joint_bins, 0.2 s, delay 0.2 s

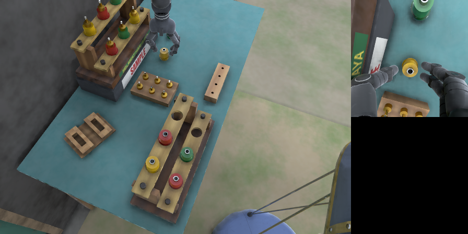R joints 87 46 -122 68 -57 10 -84, 843 -545 61, -2 0 -100, -94 -35 2, 56, tips 0 -40 176, 15 38 178, -15 38 178. Torso joints 889. Base. Camera 425 231 944, 20 -46 -86, -90 -43 2

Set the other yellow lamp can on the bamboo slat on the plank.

128 128 128 127 128 128 128 94 128 128 128 128 128 128 128 128 128 128 128 128 128
